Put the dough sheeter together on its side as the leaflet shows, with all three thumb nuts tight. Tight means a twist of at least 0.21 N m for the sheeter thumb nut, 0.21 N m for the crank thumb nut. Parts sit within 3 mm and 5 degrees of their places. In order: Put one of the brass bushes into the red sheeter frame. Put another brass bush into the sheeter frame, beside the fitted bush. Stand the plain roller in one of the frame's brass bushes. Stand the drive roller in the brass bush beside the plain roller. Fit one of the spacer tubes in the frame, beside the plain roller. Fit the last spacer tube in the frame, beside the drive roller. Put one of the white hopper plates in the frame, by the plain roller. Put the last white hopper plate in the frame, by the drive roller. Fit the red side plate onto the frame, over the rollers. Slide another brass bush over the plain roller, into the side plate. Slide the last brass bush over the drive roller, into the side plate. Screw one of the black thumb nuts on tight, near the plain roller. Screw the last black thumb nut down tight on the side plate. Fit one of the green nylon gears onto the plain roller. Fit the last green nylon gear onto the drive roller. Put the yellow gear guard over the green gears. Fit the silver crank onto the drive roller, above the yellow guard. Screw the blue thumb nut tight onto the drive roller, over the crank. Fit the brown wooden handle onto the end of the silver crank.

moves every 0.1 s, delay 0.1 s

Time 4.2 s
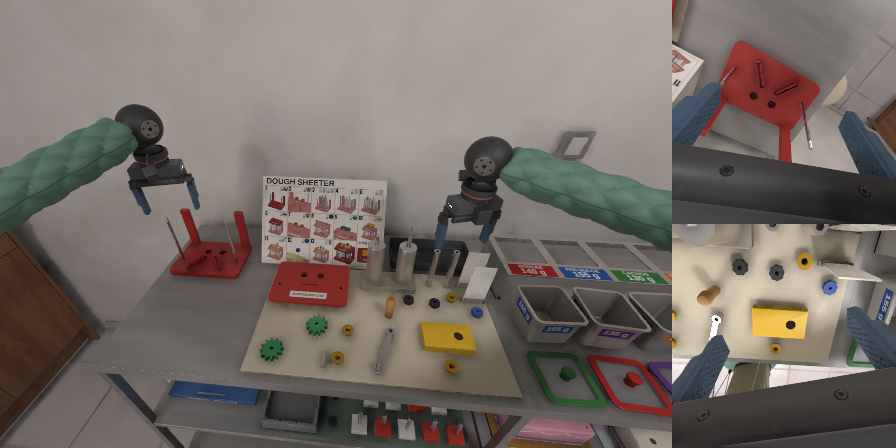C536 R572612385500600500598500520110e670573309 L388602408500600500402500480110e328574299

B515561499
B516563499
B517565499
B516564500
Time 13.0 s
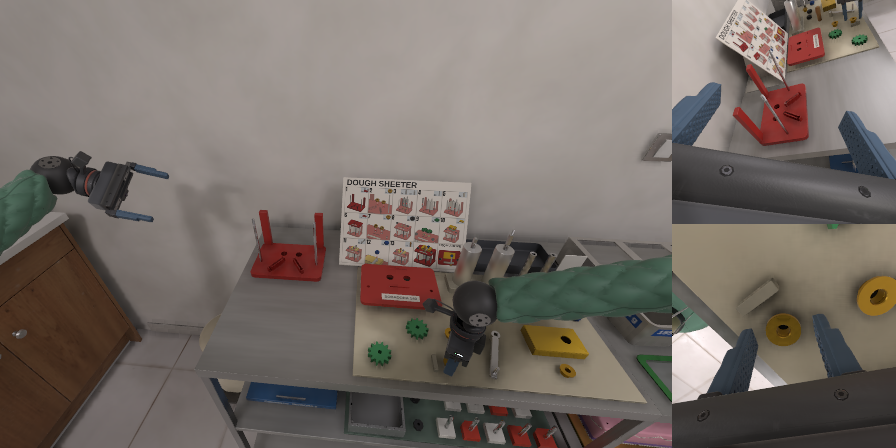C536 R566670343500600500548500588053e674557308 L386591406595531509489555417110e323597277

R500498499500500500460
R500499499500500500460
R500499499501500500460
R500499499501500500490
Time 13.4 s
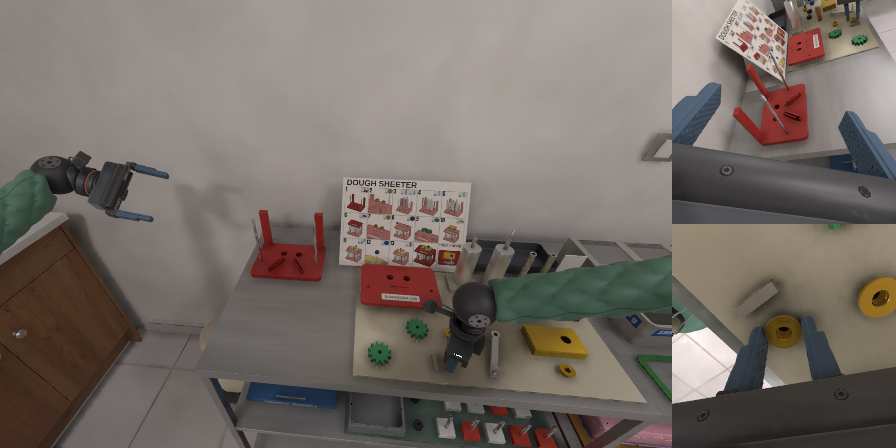C536 R566671343500600500548500588031e673558309 L386591406595531509489555417110e323597277

R500499499500500500490
R500499499500500500490
hold
hold
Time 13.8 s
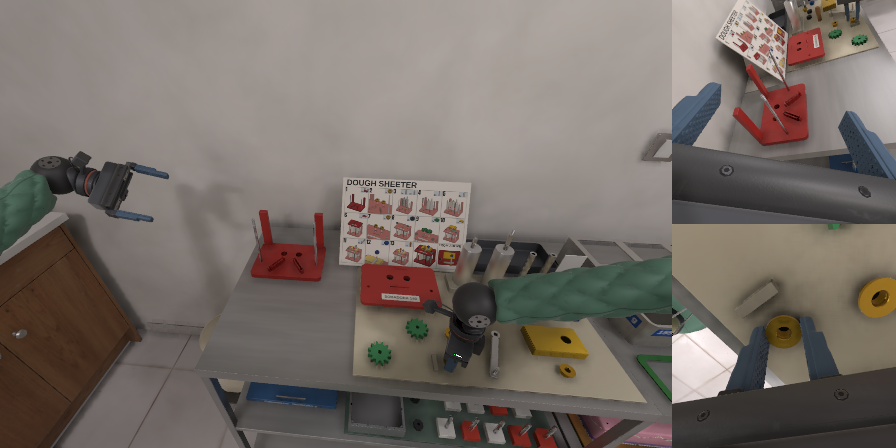C536 R566671343500600500548500588031e674558309 L386591406595531509489555417110e323597277

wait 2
R499487500e500501500
R497473502e502500496
R488460509e496496506
R478453518500499500500
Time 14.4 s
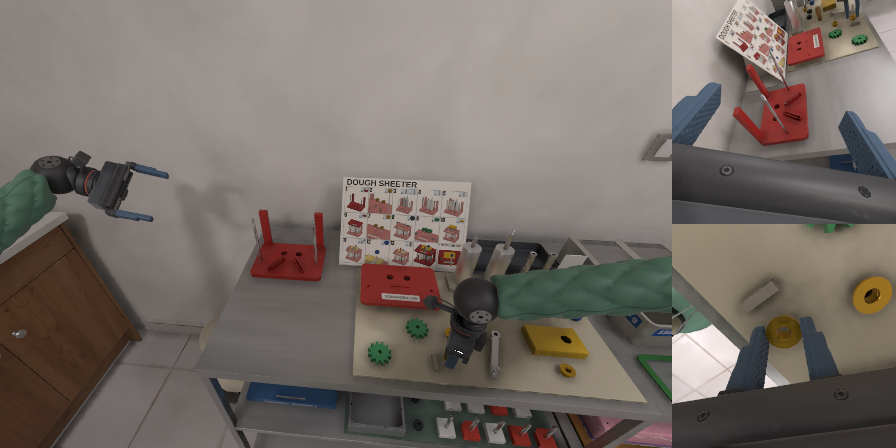C536 R566666344500600501548500588031e675558306 L386591406595531509489555417110e323597277

R466454528
R459459534
R456466537e460482555
R454470539500499500500e457480555
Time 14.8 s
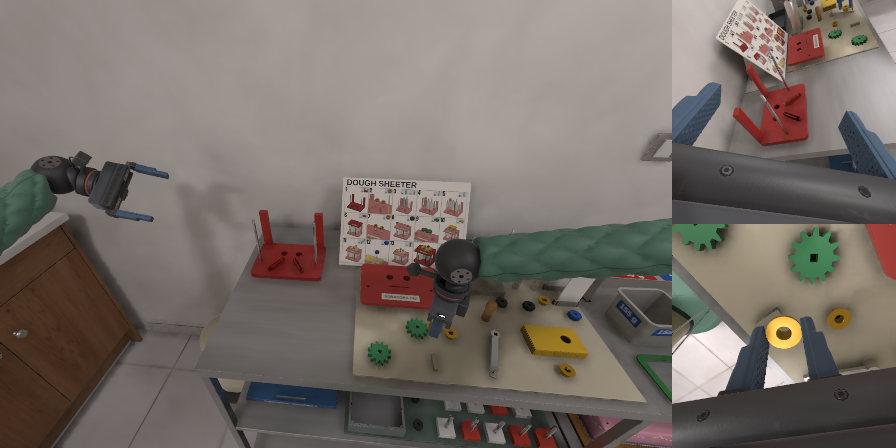C536 R554648355500600500547500588031e668553318 L386591406595531509489555417110e323597278

R453473539e453483553
R452475538e452484550
R452477538
R451477540500499501500
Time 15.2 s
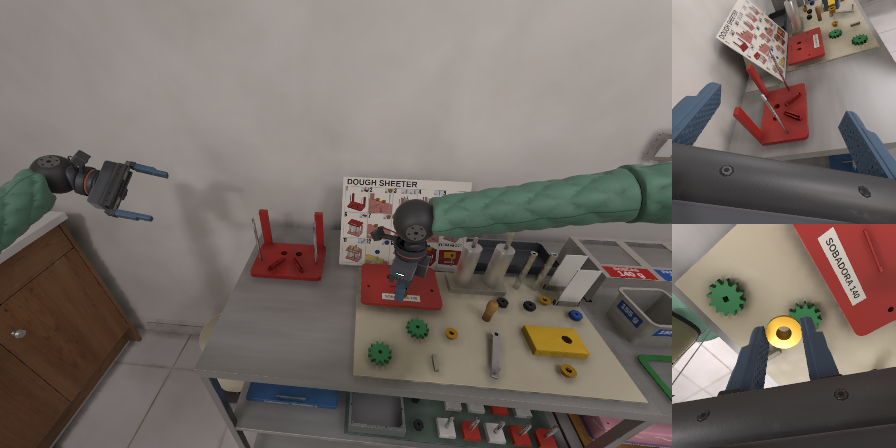C536 R534637371501600500546500589031e651545338 L386591406595531509489555417110e323597277

R451479540
R452480540501499500500e447490537
R452481540501499500500e444490535
R451480541e442493533
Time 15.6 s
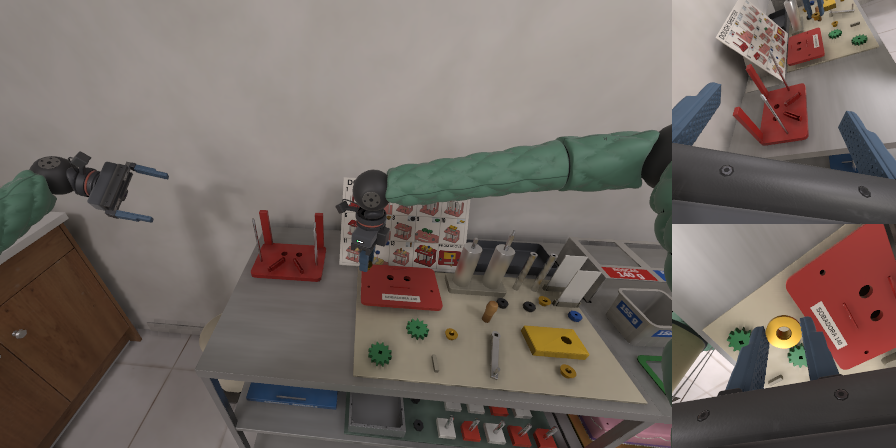C536 R514629388500600499545500589031e631540353 L386591406595531509489555417110e323597277

R450483541e443497530
R450487541501499500500e441499528
R450491542e439504526
R449494543501499501500e437508524
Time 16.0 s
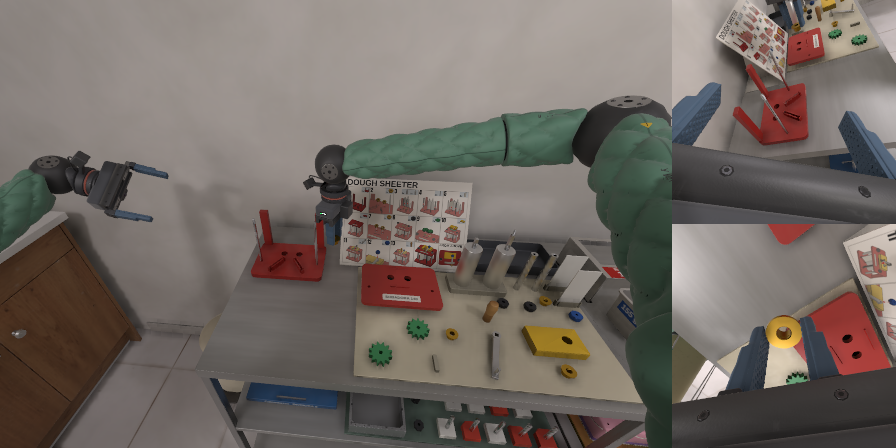C536 R493622405501600499544500590031e610536365 L386591405595531509489555417110e323597276

R449500542500499501500e434512522
R451506541e434516519
R454517539501499500500e433521516
R456528537
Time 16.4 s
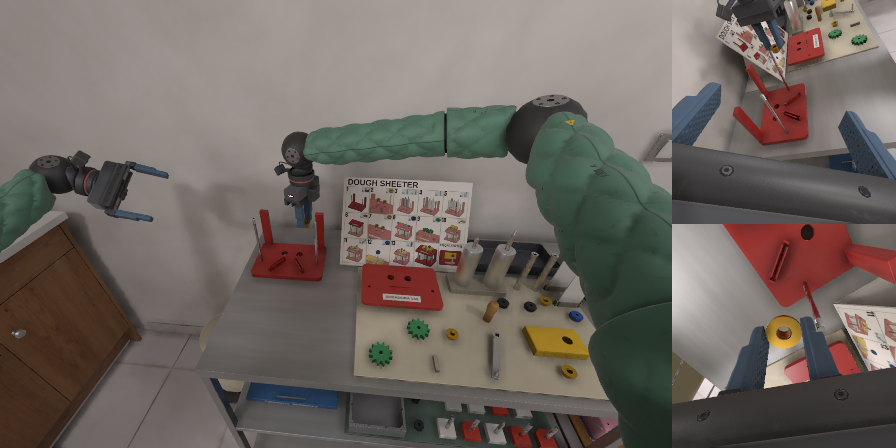C536 R471622422500600498543501590031e586539373 L386591405595531509490555417110e324597276

R462538532
R469547527
R482553519e454540503
R491556511e465540500
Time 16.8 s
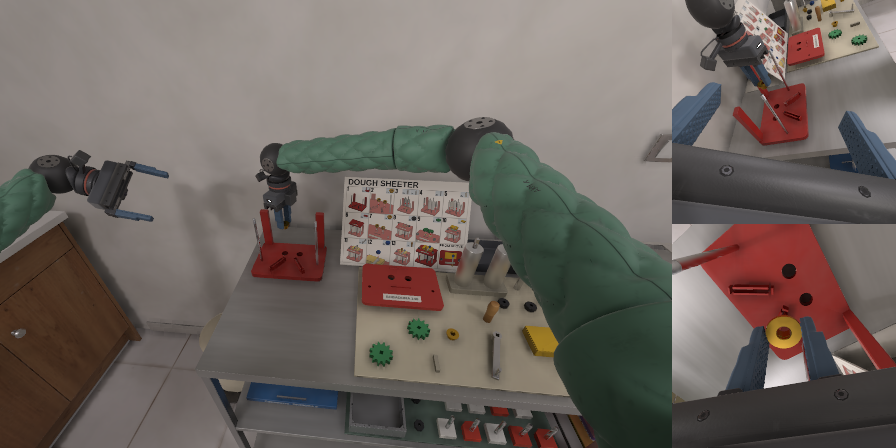C536 R454637436501600499542501591031e563550376 L387591405595531509490555417110e324597276

R498548504e474535499
R502540500501499500500
R504528500
R502522498
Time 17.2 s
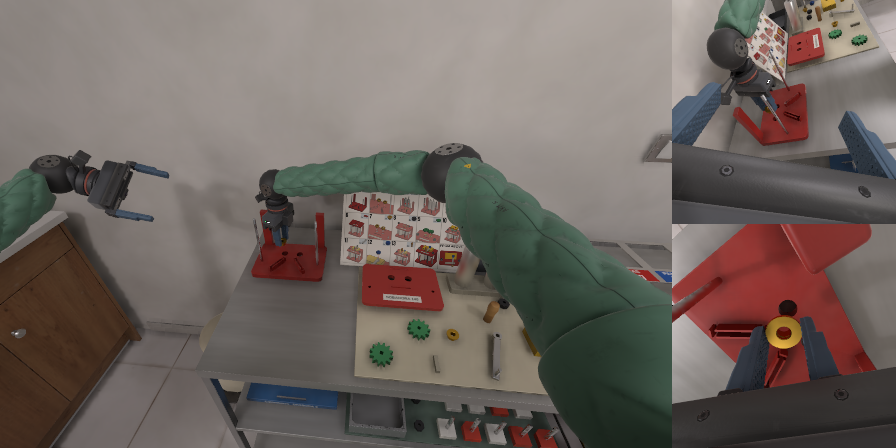C536 R451658439501600500542500591031e556561376 L387591405595531509489555417110e324597275

R501512499
R501507498
R501504498
R500502498
